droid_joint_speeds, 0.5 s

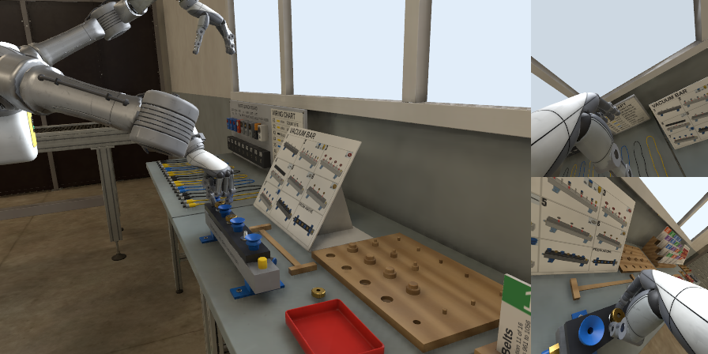R joints 50 63 -74 133 41 -111 141, 522 -310 96, 0 0 -100, 47 -88 0, 12, tips 15 30 134, 17 69 135, 7 48 68, -11 47 61. L joints 111 37 -67 70 -102 90 -123, 674 -30 505, 0 0 -100, -100 0 0, 104, tips 9 10 133, 25 -112 135, 6 -113 135, -11 -113 131. Torso joints 758. Camera 85 -1242 415, 51 82 -24, 84 -54 -5

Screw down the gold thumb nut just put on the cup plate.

[0.00, 0.00, 0.00, -0.01, 0.00, 0.01, 0.00, 0.84, -0.002, -0.025, 0.004, -0.003, 0.030, 0.008, 0.000, 0.000, 0.000, 0.000, 0.000, 0.000, 0.00, 0.00, 0.00, -0.01, 0.00, 0.00, 0.00, 0.00, 0.000, 0.000, 0.000, 0.000, 0.000, 0.000, 0.000, 0.000, 0.000, 0.000, 0.000, 0.000, 0.000]
